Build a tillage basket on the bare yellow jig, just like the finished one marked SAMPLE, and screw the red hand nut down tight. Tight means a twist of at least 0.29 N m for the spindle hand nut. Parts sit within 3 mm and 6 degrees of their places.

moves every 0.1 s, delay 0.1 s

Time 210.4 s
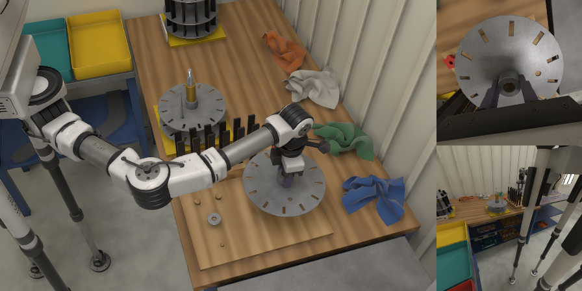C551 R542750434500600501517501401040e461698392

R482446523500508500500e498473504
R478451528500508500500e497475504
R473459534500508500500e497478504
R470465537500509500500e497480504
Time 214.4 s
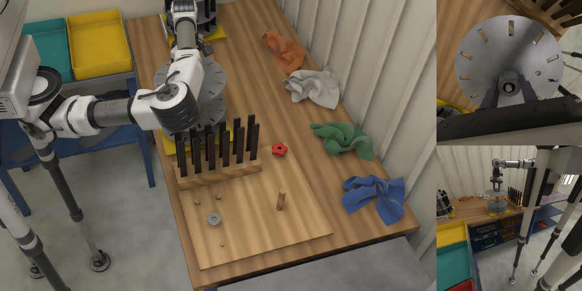C551 R475738519500600501453501412040e474678428

R498505499
R498500499
R498498499
hold
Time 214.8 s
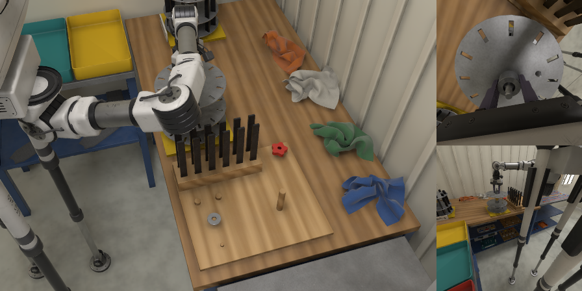C551 R475742519500600501453501412040e475680428

hold
R498502499500500500516
hold
hold
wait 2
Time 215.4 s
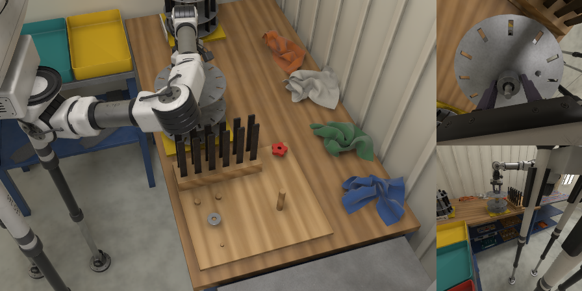C551 R474742519500600501453501412055e475680429

hold
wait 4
R501501500
hold
hold
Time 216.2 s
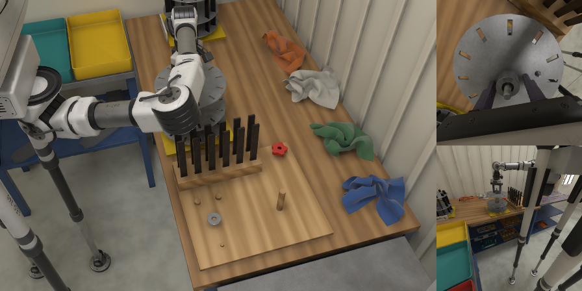C551 R474742519500600501453501412056e475680428

hold
R500487500
R500473500500499500468
R499459497500492500500
